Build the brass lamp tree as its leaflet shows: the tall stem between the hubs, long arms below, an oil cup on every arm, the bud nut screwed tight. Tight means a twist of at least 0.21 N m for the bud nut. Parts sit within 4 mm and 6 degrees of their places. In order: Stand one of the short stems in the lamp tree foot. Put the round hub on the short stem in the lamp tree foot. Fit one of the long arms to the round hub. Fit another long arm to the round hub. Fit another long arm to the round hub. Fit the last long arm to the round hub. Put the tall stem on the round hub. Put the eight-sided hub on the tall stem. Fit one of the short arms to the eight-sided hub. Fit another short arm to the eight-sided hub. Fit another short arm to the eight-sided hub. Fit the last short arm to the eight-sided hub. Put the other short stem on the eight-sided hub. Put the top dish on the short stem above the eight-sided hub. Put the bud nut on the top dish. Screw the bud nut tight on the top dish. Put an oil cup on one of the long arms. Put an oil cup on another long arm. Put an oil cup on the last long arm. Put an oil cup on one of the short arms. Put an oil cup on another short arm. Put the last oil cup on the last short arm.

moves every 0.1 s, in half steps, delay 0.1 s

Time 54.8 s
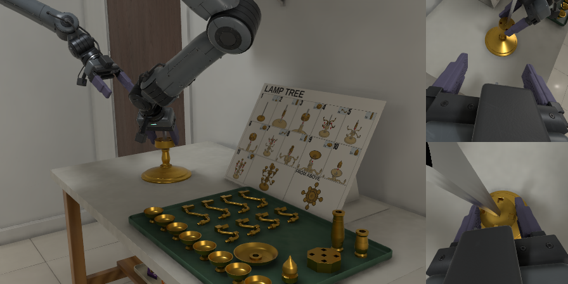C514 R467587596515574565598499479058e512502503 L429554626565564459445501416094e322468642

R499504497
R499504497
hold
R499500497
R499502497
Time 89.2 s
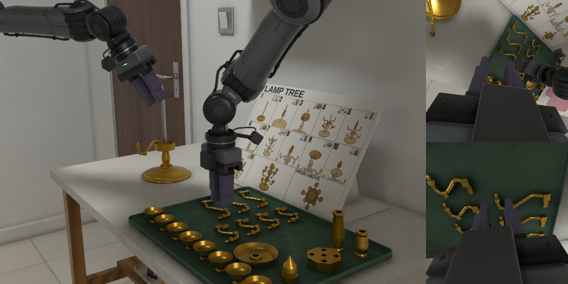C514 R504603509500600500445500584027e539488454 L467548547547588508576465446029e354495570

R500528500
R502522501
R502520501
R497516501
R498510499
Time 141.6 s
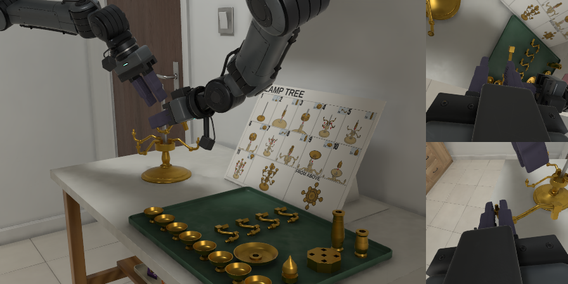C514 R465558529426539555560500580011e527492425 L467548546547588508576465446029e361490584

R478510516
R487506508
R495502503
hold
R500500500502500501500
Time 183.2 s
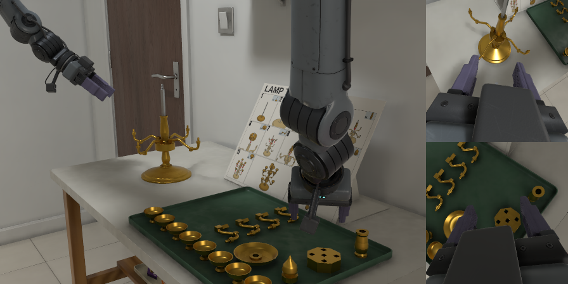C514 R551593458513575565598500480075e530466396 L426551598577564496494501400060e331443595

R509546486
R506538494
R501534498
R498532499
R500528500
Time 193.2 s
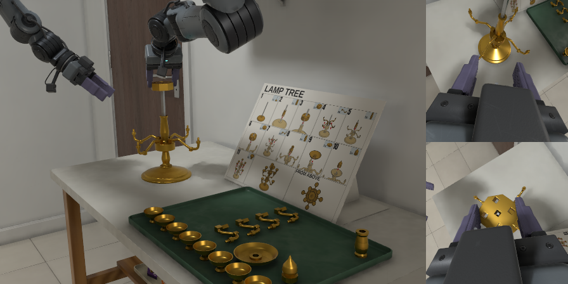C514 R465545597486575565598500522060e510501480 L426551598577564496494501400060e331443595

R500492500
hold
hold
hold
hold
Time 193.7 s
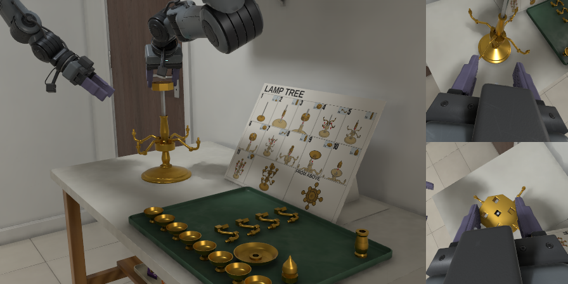C514 R465544597486575564598500522060e510501480 L425551598577564496494501400060e331443595

R499498502
R500500500
R500502500
R500504500
R500502500
R500502500
R500504500
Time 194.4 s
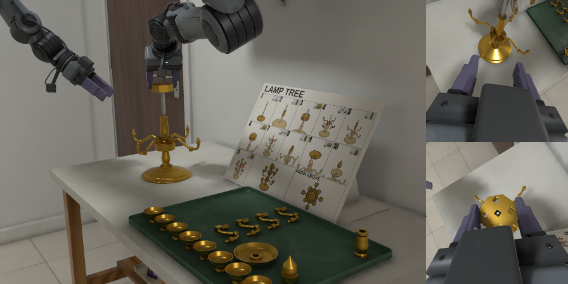C514 R465546597486575564598500522060e510501480 L426551598577564496494501400060e331443595

R500504500
R500504500
R500504500
R500506500
R500506500
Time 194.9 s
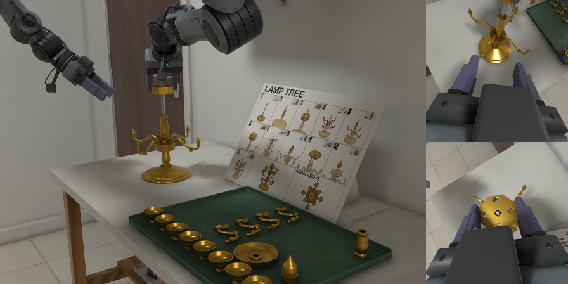C514 R465547597486575565598500522060e510501479 L426551598577564496494501400060e331443595

R500504500
R500502500
R500504500
R500504500
R500504500
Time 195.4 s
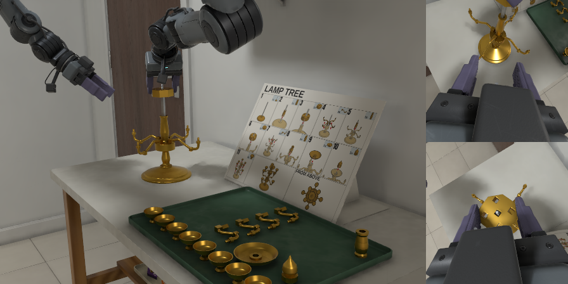C514 R465550597486575565598500522060e510501479 L426551598577564496494501400060e331443595

R500504500
R500504500
R500504500
R500504500
R500504500
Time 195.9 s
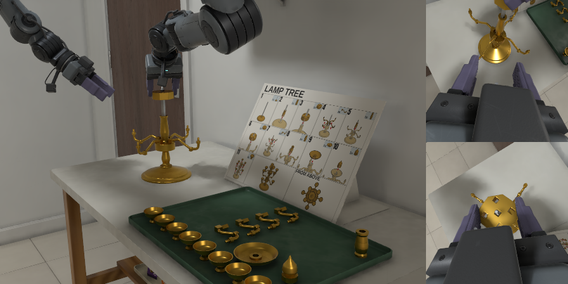C514 R465551597486575564598500522060e510501479 L426551598577564496494501400060e331443595

R500504500
R500504500
R500504500
R500504500
R500504500
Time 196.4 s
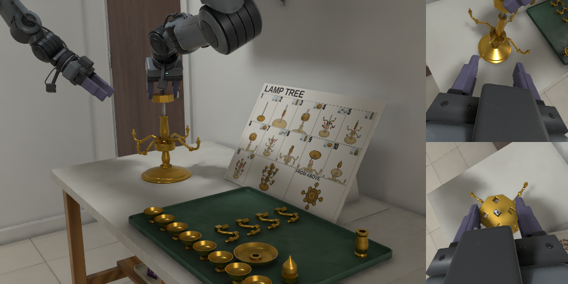C514 R465553597486575565598500522060e509501479 L426551598577564496494501400060e331443595

R500504500
R500504500
R500504500
R500504500
R500504500
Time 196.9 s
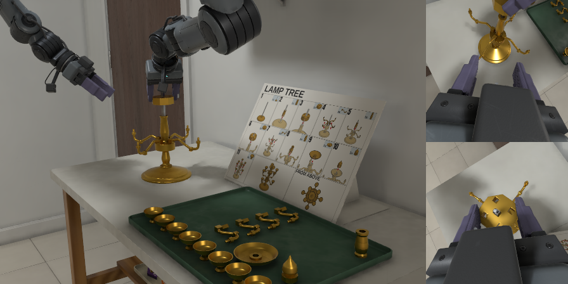C514 R465555597486575564598500522060e509501479 L426551598577564496494501400060e331443595

R500504500
R500504500
R500504500
R500504500
R500506500
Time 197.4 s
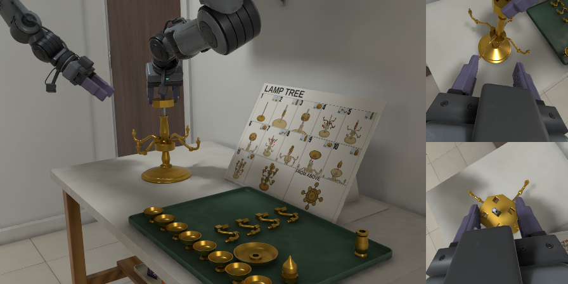C514 R465556597486575565598500522060e509501479 L426551598577564496494501400060e331443595

R500506500
R500504500
R500502500
R500504500
R500504500
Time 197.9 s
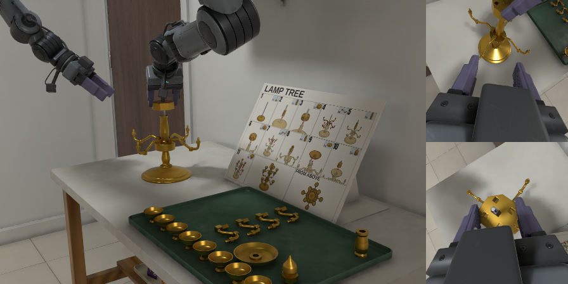C514 R465559597486575565598500522060e509501479 L426551598577564496494501400060e331443595

R500504500
R500504500
R500504500
R500504500
R500504500
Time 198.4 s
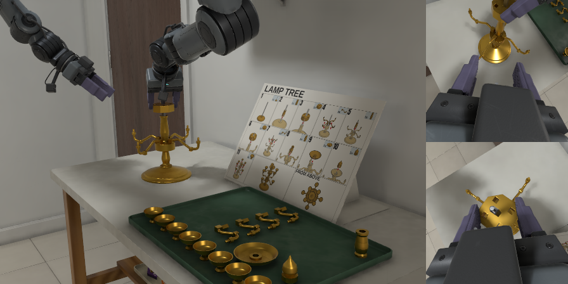C514 R465560597486575565598500522060e508501480 L426551598577564496494501400060e331443595

R500504500
R500504500
R500506500
R500506500
R500504500
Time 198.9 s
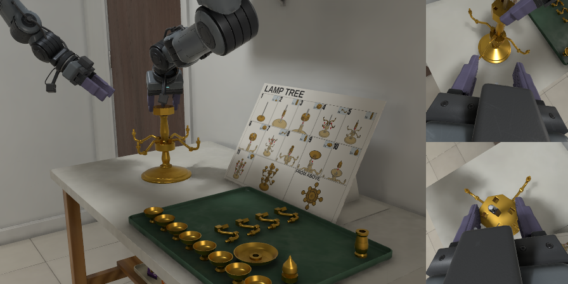C514 R465562597486575565598500522060e508502480 L426551598577564496494501400060e331443595

R500502500
R500504500
R500504500
R500506500
hold
R500504500
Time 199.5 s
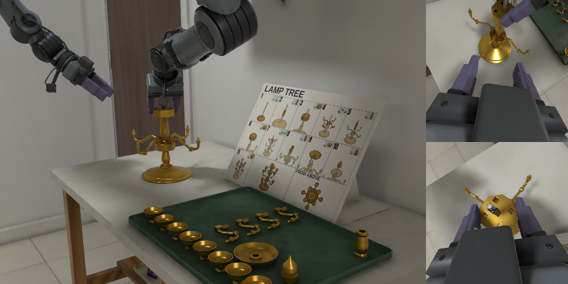C514 R465563597486575565598500522060e507502480 L426551598577564496494501400060e331443595

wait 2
R501504498
R498504499
R497502501
R499504502
hold
R501502503
hold
R502502501
hold
R503504499
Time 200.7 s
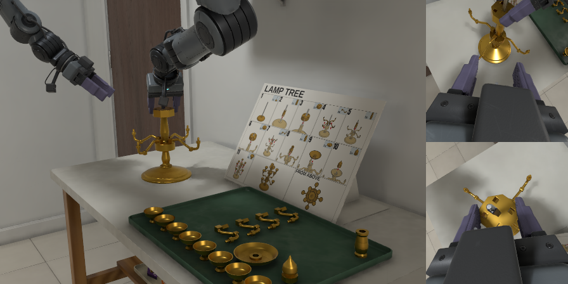C514 R465563597486575564598500522060e507502480 L425551598577564496494501400060e331443595

R503502497
R501504496
R499504496
hold
R497504497
R495504496
hold
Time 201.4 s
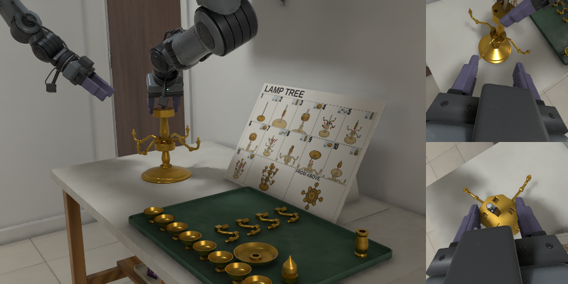C514 R465563597486575565598499521060e507502479 L426551598577564496494501400060e331443595

R494502498
R492504500
hold
R493502502
hold
R492502504
R494502505
R496502507
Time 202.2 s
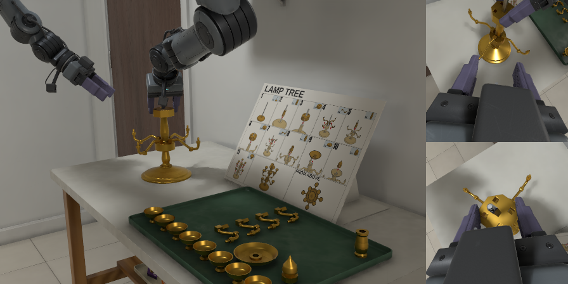C514 R465563597486575565598499521060e507502480 L426551597577564496494501400060e331443595

R496500505
R498500506
hold
R499500504
R501500503
hold
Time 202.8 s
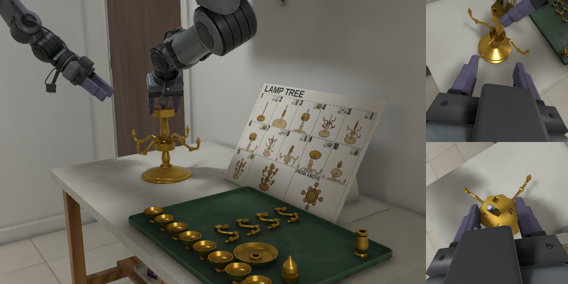C514 R465563597486575564598500522060e507502480 L426551598577564496494501400060e331443595

R500500500
R501502498
hold
R499502496
hold
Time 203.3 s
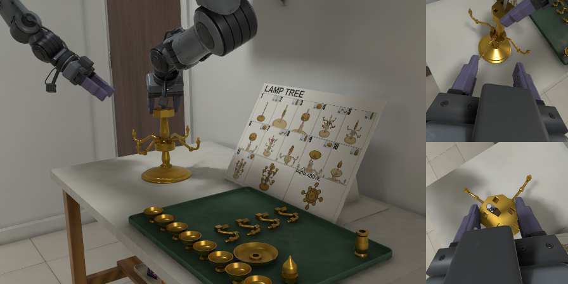C514 R465563597486575565598500522060e507502479 L425551598577564496494501400060e331443595

R497502497
R495504496
R493504496
hold
R492502498
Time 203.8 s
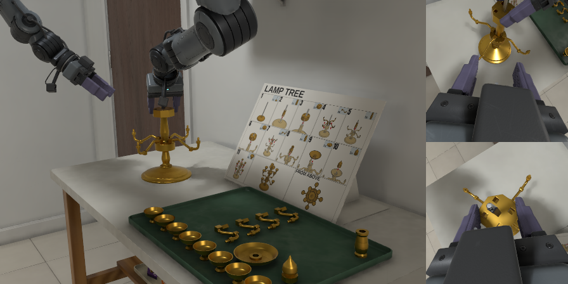C514 R465563597486575565598499521060e507502479 L426551598577564496494501400060e331443595

R490502499
R490504499
R492502500
R491502501
hold
R493502502
R494502500
R494500500
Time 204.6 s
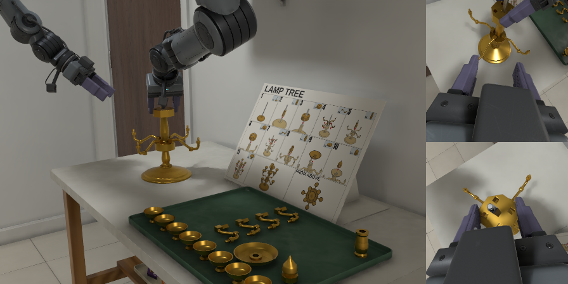C514 R465563597487575565598499521060e507502480 L426551598577564496494501400060e331443595

R491500501
R493500502500502500500
R496502501
R494502500
R491500501499494502500
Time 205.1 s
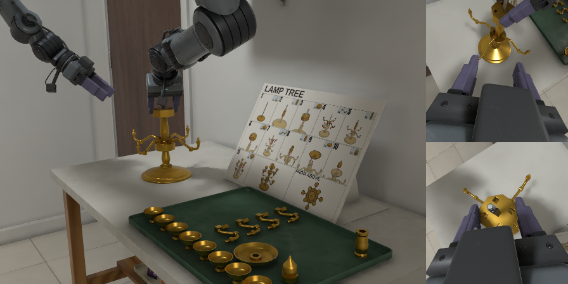C514 R465563597487575565598499520060e507502480 L426551598577564496494501400060e331443595

R492500500499492502500
R494502500502498501500
R493502502502504501500
R494502500499506502500
R494500500
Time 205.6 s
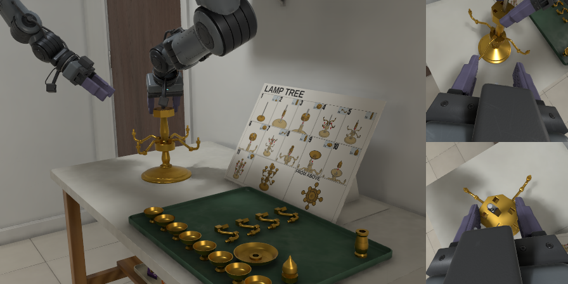C514 R465563597487575565598499521060e507502479 L426551598577564496494501400060e331443595

R493500502500496500500
R491500501500492500500
hold
R495502503499502502500
R495502503499506502500
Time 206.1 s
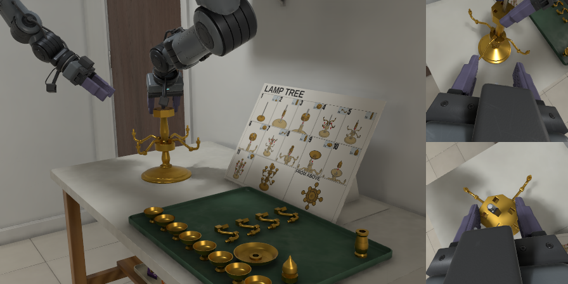C514 R465563597486575564597499522060e507502480 L426551598577564496494501400060e331443595

hold
R493500502500498500500
R494500500500492500500
hold
R496502501500500500500
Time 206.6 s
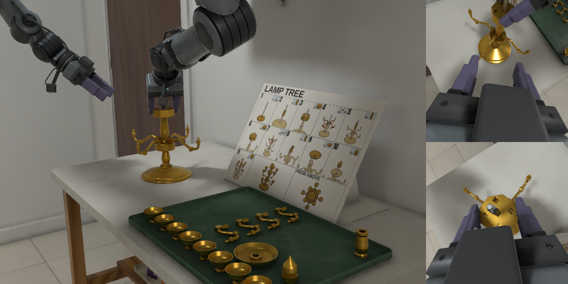C514 R465563597485575564597499523060e507502480 L426551598577564496494501400060e331443595

R496502499500506500500
R496502499499506502500
R494502498499500502500
R494502498500494500500
R492502498500492500500
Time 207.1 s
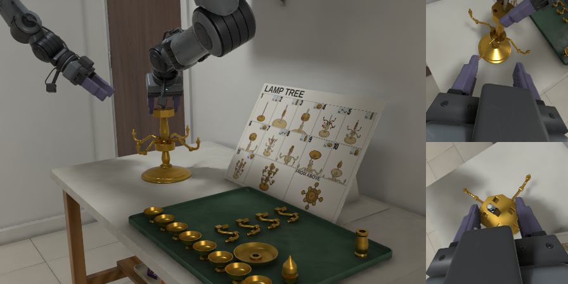C514 R465563597487575565598499521060e507502479 L426551598577564496494501400060e331443595

R492502498500498500500
R494502500499506502500
R494502500499506502500
R492502500
R491502501500494500500
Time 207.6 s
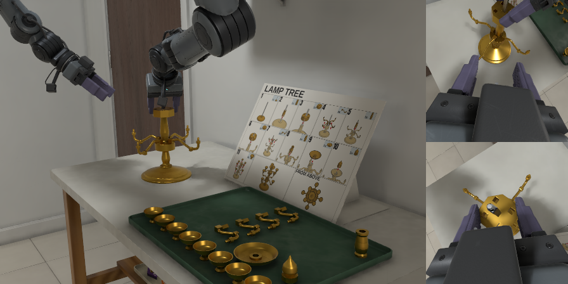C514 R465563597487575565598499520060e506502479 L426551598577564496494501400060e331443595

R491500501500492500500
R493500502
R495502503499502502500
R497502503499506502500
R497500503
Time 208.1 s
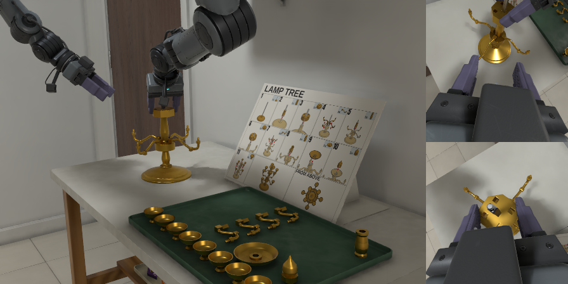C514 R465563597486575564598500522060e507502479 L426551598577564496494501400060e331443595

R496500501500498500500
R497500501500494500500
R498500499500494500500
R498502499500502500500
R499502497500506500500
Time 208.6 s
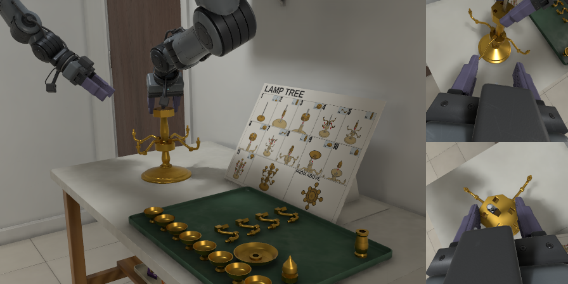C514 R465563597485575564597499523060e507502479 L426551598577564496494501400060e331443595

R499502497500506500500
R497502495500500500500
R497502495500494500500
R495502496500492500500
R493504496500498500500
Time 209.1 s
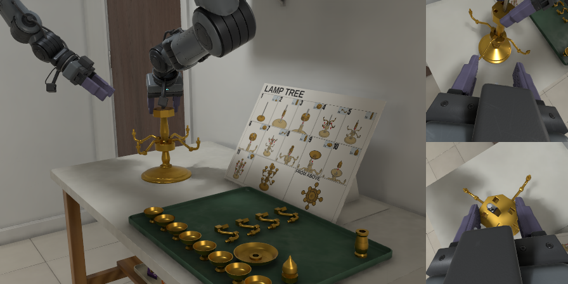C514 R465563597486575565597499522060e507502479 L426551598577564496494501400060e331443595

R495504494499506502500
R495504496499506502500
R490504497498500499500
R490504497498494499500
R490502497499492502500
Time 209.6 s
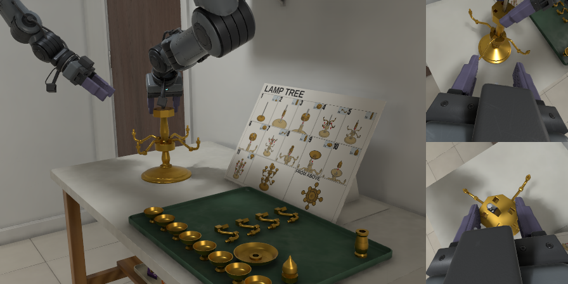C514 R465563597487575565598499520060e506502479 L426551598577564496494501400060e331443595

R490502499499496502500
R491502501500504500500
R493502502500506500500
R492502504
R491502503499496502500
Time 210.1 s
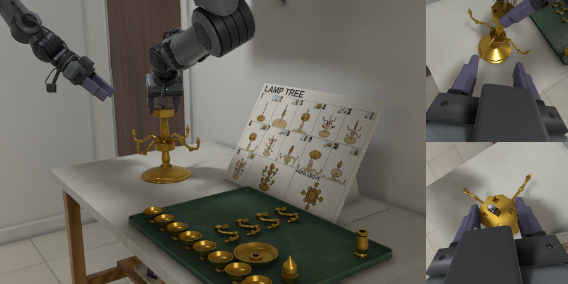C514 R465563597488575565598499520060e506502479 L426551598577564496494501400060e331443595

R492502506499492502500
R494500505
R496500505502502501500
R498500508502506501500
R498500506
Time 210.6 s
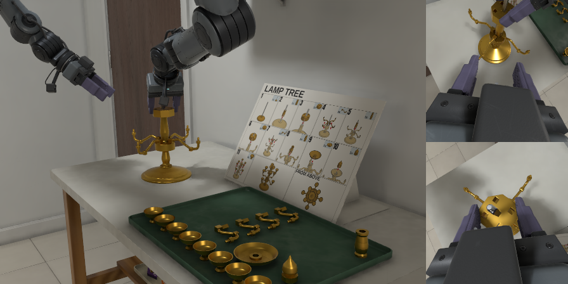C514 R465563597486575564598499522060e506502479 L426551598577564496494501400060e331443595

R499500504502498501500
R497498503500494500500
R499500504
R499500502502502501500
R500500500502506501500
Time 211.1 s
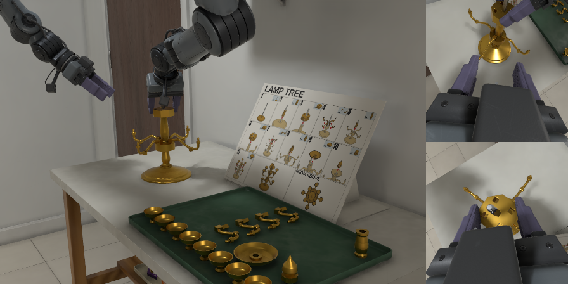C514 R465563597485575564597499523060e507502480 L426551598577564496494501400060e331443595

R500500500500506500500
R497500501500500500500
R497502501500494500500
R498502499500492500500
R498502499500498500500
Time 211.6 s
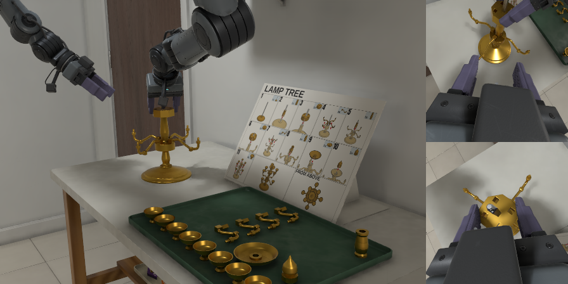C514 R465563597486575565598499522060e506502479 L426551598577564496494501400060e331443595

R500502500500506500500
R500502500500508500500
R498502499500502500500
R497502501500494500500
R498502499500492500500
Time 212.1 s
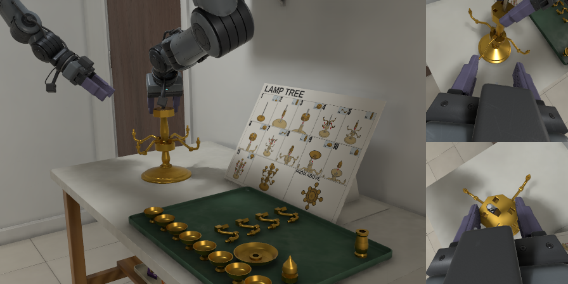C514 R465563597487575565598499521060e506502479 L426551598577564496494501400060e331443595

R498502499500498500500
R499502502500504500500
R500502500500506500500
hold
R500502500500498500500
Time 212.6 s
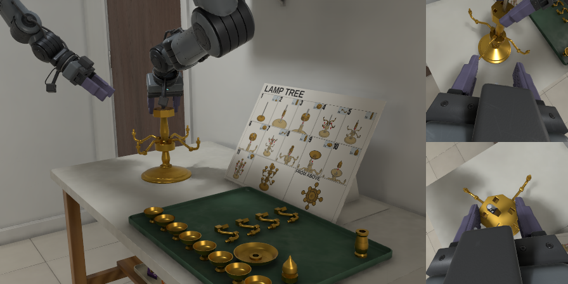C514 R465563597487575565598499521060e506502479 L426551598577564496494501400060e331443595

R498502499500494500500
hold
R501502498500502500500
R503502499500506500500
R500502500
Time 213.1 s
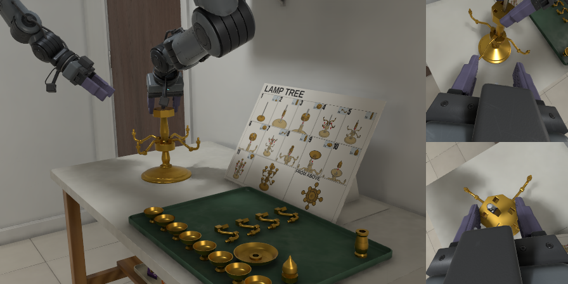C514 R465563597486575565598500522060e506502479 L426551598577564496494501400060e331443595

R499502497500500500500
R497502497500494500500
R496502499
R498502499500500500500
R498502499500506500500
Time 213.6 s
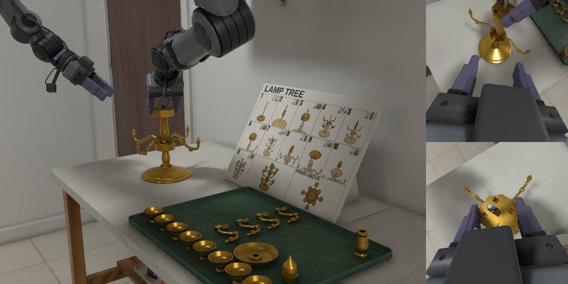C514 R465563597485575564597499523060e506502479 L426551598577564496494501400060e331443595

R497502501500506500500
R497502501500500500500
R497502501499494502500
R497502501500494500500
R499502502500498500500
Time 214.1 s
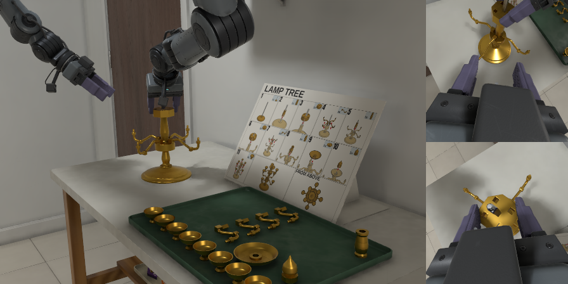C514 R465563597486575564598500522060e506502479 L426551598577564496494501400060e331443595

R499500502500504500500
R501500503500508500500
R502502501502504501500
R500502500500496500500
R501500498500492500500
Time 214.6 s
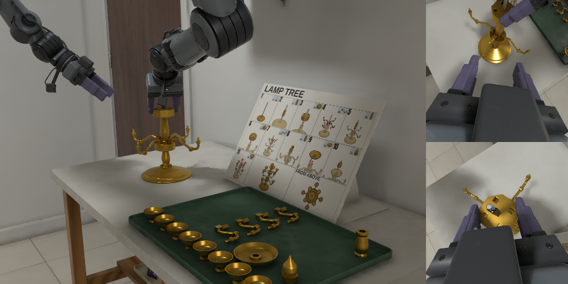C514 R465563597487575565598500521060e506502479 L425551598577564496494501400060e331443595

R501500498500496500500
R501502498500504500500
R501502498500508500500
R499502497
R497502497500498500500
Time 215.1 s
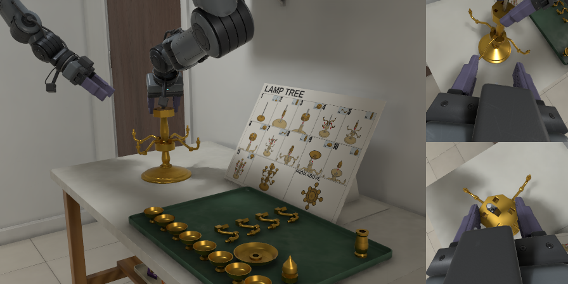C514 R465563597487575565598500520060e506503478 L425551598577564496494501400060e331443595

R494502498500492500500
hold
R494502498500500500500
R494502498500504500500
R494502498499504502500
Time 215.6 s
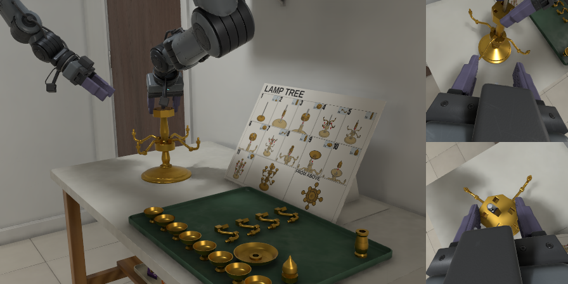C514 R465563597486575565598499522060e506503479 L426551598577564496494501400060e331443595

hold
hold
R498498499500500500500
hold
hold
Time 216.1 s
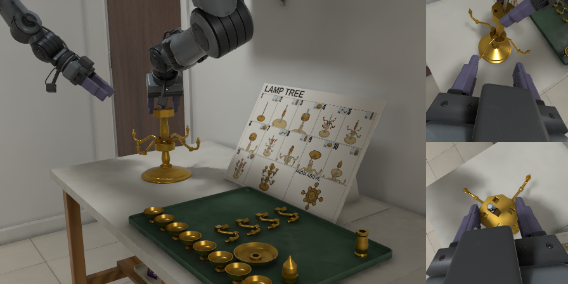C514 R465563597487575565598499520060e506503479 L426551598577564496494501400060e331443595

hold
R500498500
hold
hold
hold
R500500500500500500515
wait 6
